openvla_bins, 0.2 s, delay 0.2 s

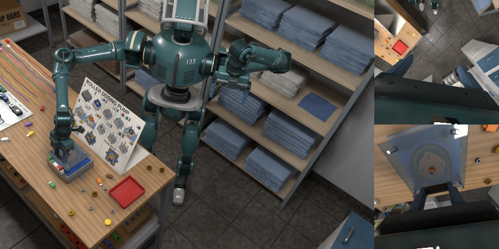R -563 142 1476, -27 77 58, 75 55 -38, 51. L 152 -105 1255, -12 68 72, 98 19 -1, 110. Base. Camera 2206, 12 -68 -72

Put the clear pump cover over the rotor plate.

128 128 129 128 128 128 93 128 128 128 128 128 128 255 128 128 128
